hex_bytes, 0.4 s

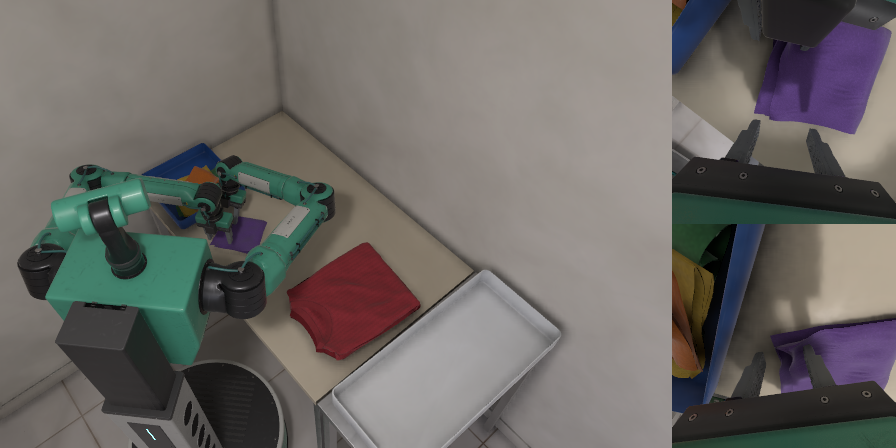R -384 1524 1213, -16 95 -25, 97 10 -24, 49. L -390 1486 1099, 1 100 0, 97 0 -24, 60. Base. Camera 1543, 0 79 61, 100 0 0

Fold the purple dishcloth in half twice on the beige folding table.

8008237E88B27F07C99D8800800800800800800740800800800
